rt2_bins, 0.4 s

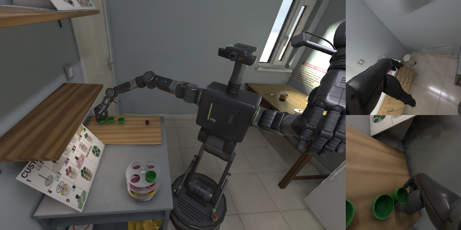R 282 -797 41, 0 -18 -98, 100 -1 0, 28, tips 15 16 124, 15 74 125, 6 44 68, -10 40 60, -21 40 55. L 419 243 580, 0 0 -100, -100 0 0, 96, tips 15 12 123, 21 -106 124, 4 -106 125, -13 -107 122, -28 -104 102. Base. Camera 823 132 783, -72 -42 -56, -55 83 9

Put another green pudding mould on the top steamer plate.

0 139 139 142 128 128 128 221 128 128 128 128 128 128 128 128 127 128 128 127 128 129 126 128 128 128 128 128 128 0 128 128 128 128 128 128 128 128 128 128 128 128 128 128 128 128 128 128
